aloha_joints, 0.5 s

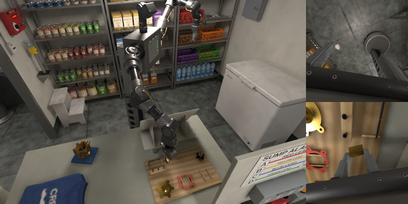R joints 67 59 -98 52 -61 7 29, 470 -640 83, 0 0 -100, -83 56 0, 33. L joints -6 131 3 115 -66 35 126, 369 518 481, 0 0 -100, 0 -100 0, 110. Torso joints 940. Base. Camera 627 -1197 1023, -31 71 -63, 93 37 -4
[-0.100, 2.292, 0.056, 2.008, -1.156, 0.608, 2.199, 1.00, 1.173, 1.028, -1.704, 0.900, -1.069, 0.120, 0.511, 0.30, 0.940, 0.000, 0.000, 0.000]

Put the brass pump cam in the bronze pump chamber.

[-0.099, 2.292, 0.055, 2.008, -1.157, 0.608, 2.198, 1.00, 1.211, 1.056, -1.764, 1.016, -1.044, 0.106, 0.205, 0.00, 0.940, 0.000, 0.000, 0.000]
